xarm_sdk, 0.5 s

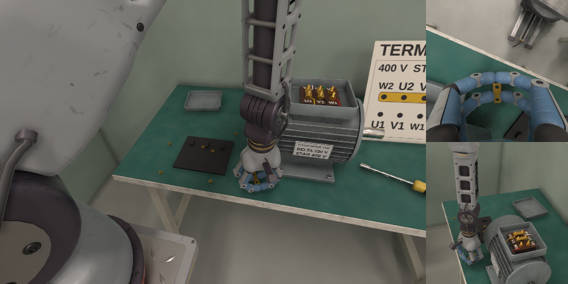R 606 -201 24, 0 0 -100, -43 91 0, 0, tips 18 -8 130, 18 5 130, -18 12 130, -18 -12 130. Base. Camera 225 -214 535, 70 23 -68, 25 -96 -7
arm.set_servo_cartesian([605.9, -201.4, 23.9, -179.9, -0.2, -154.8])
arm.set_gripper_position(0)
arm.move_thumb(18.4, -7.9, 129.9)
arm.move_index(18.4, 4.5, 130.0)
arm.move_middle(-18.4, 12.4, 130.2)
arm.move_ring(-18.4, -12.4, 130.2)
base.move(0.0, 0.0, 0.0)

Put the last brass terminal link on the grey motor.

arm.set_servo_cartesian([605.9, -201.3, 29.4, -180.0, -0.2, -155.1])
arm.set_gripper_position(2)
arm.move_thumb(18.4, -6.1, 128.6)
arm.move_index(18.4, 1.8, 128.6)
arm.move_middle(-18.4, 8.4, 128.2)
arm.move_ring(-18.4, -8.5, 128.2)
base.move(-0.2, 0.0, 0.0)
